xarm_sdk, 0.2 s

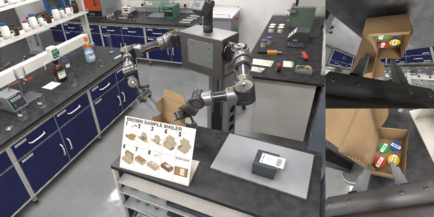R 492 -96 1046, -22 65 -73, 92 39 8, 50. L 483 126 1044, -16 -67 -72, 95 -31 8, 50. Base. Camera 1415 1117 1995, -53 -65 -54, -73 68 -9
right.set_servo_cartesian([491.7, -95.9, 1045.9, 174.0, -42.9, 117.4])
right.set_gripper_position(387)
left.set_servo_cartesian([482.9, 126.0, 1043.6, 174.0, 43.4, 67.9])
left.set_gripper_position(389)
base.move(0.0, 0.0, 0.0)

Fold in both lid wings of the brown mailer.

right.set_servo_cartesian([484.6, -114.7, 1050.9, 173.4, -43.2, 113.3])
left.set_servo_cartesian([473.9, 143.5, 1047.9, 173.6, 43.8, 72.5])
